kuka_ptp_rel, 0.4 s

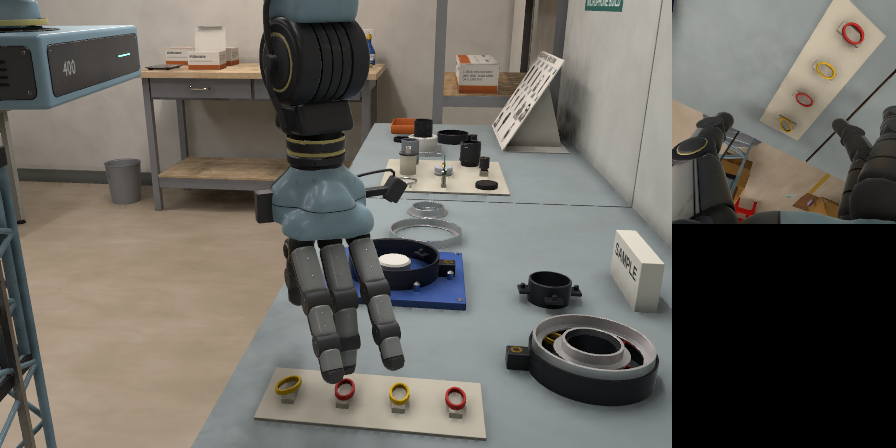R joints 23 44 -2 132 30 4 15, 468 -190 87, 0 0 -100, 35 -94 0, 137, tips 0 -82 176, 30 124 157, 0 79 178, -30 124 157. Torso joints 702. Base. Camera 488 -826 413, 0 95 -32, 100 0 -1

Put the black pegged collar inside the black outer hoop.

PTP_REL {A1 -13.05, A2 1.03, A3 -4.49, A4 -7.39, A5 -3.29, A6 7.20, A7 9.12}
GRIP(110.7)
SET_thumb({thumb_x 0.0, thumb_y 7.9, thumb_z 0.7})
SET_middle({middle_x 0.0, middle_y -13.9, middle_z 0.4})
